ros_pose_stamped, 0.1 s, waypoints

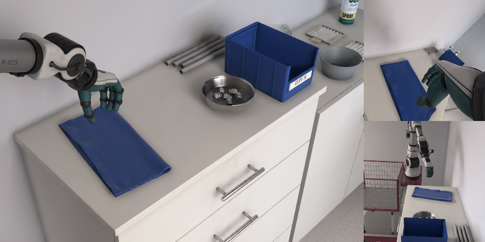R 430 -561 1114, 0 0 -100, 39 -92 0, 40, tips 15 20 124, 21 74 125, 4 75 125, -13 75 122. Camera -342 -94 1783, 57 -54 -62, -69 -73 0
pose: {position: {x: 0.4304, y: -0.5606, z: 1.1140}, orientation: {x: -0.980, y: -0.197, z: 0.002, w: 0.001}}
gripper: {position: 0.0400}
thumb: {thumb_x: 0.0152, thumb_y: 0.0195, thumb_z: 0.1240}
index: {index_x: 0.0209, index_y: 0.0744, index_z: 0.1253}
middle: {middle_x: 0.0038, middle_y: 0.0746, middle_z: 0.1252}
ring: {ring_x: -0.0128, ring_y: 0.0746, ring_z: 0.1217}

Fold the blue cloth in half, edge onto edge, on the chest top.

pose: {position: {x: 0.4430, y: -0.5605, z: 1.1243}, orientation: {x: -0.981, y: -0.193, z: -0.001, w: 0.002}}
gripper: {position: 0.0409}
thumb: {thumb_x: 0.0151, thumb_y: 0.0187, thumb_z: 0.1240}
index: {index_x: 0.0209, index_y: 0.0745, index_z: 0.1252}
middle: {middle_x: 0.0036, middle_y: 0.0749, middle_z: 0.1252}
ring: {ring_x: -0.0130, ring_y: 0.0752, ring_z: 0.1211}
